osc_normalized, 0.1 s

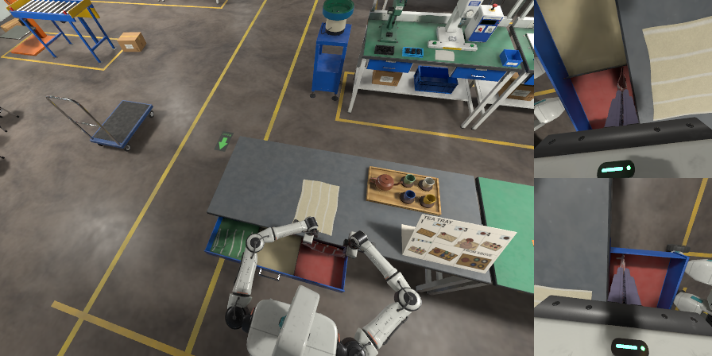R 513 -217 849, 0 5 -100, -100 7 0, 3. L 531 -4 851, 0 -5 -100, 100 -8 0, 3. Base. Camera 88 20 2284, 48 20 -85, 26 -96 -8

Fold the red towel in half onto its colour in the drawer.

[-0.029, 0.000, -0.028, 0.000, 0.000, 0.000, 1.00, -0.027, 0.003, -0.030, 0.000, 0.000, 0.000, 0.96, 0.000, 0.000, 0.000]
